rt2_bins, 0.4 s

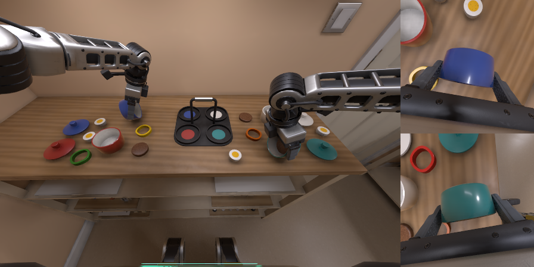R 384 -265 933, 5 -40 -92, -99 -13 0, 90. L 563 277 935, -8 40 -91, 98 18 0, 91. Base. Head 0 48. Camera 119 0 1276, 67 0 -74, 0 -100 0

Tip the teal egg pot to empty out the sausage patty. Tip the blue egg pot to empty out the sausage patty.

0 126 139 127 69 120 129 68 130 117 127 187 139 130 67 128 128 128 128 128
